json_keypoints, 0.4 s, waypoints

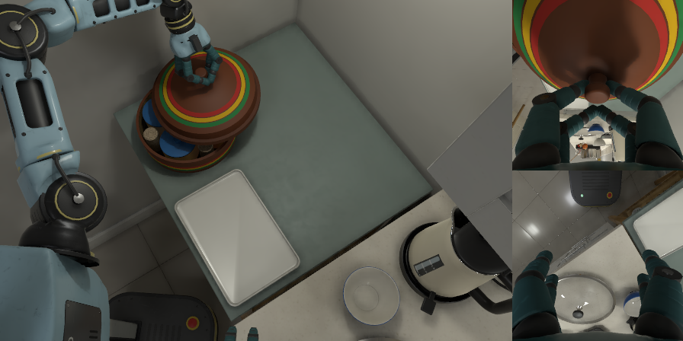R 348 16 1098, 0 0 -100, 0 100 0, 112, tips 19 -66 131, 19 66 131, -19 66 131, -19 -66 131. L 216 630 1059, 28 -31 -91, 75 66 1, 16, tips 18 16 129, 19 -16 130, -19 -5 126, -19 5 126. Base. Camera 372 61 1898, -2 38 -93, 100 6 0
{"right": {"points": [348.3, 16.7, 1218.4, 347.9, -49.4, 1098.5, 347.9, 82.3, 1098.2], "thumb": [18.6, -65.8, 131.2], "index": [18.6, 65.7, 131.2], "middle": [-18.6, 65.7, 131.2], "ring": [-18.6, -65.7, 131.2]}, "left": {"points": [182.6, 667.5, 1167.8, 229.8, 642.2, 1058.9, 202.7, 618.5, 1058.6], "thumb": [18.2, 15.8, 129.4], "index": [18.6, -16.4, 130.2], "middle": [-18.6, -5.2, 126.1], "ring": [-18.6, 5.1, 126.3]}, "base": [0.0, 0.0, 0.000]}

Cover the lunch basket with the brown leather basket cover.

{"right": {"points": [348.0, 16.6, 1218.4, 347.8, -49.4, 1098.5, 347.8, 82.3, 1098.4]}, "left": {"points": [141.9, 632.8, 1159.1, 169.7, 588.7, 1050.5, 149.8, 581.1, 1050.5], "thumb": [18.2, -3.3, 120.6], "index": [18.6, 15.2, 113.0], "middle": [-18.6, 13.7, 114.7], "ring": [-18.6, -13.3, 115.1]}}
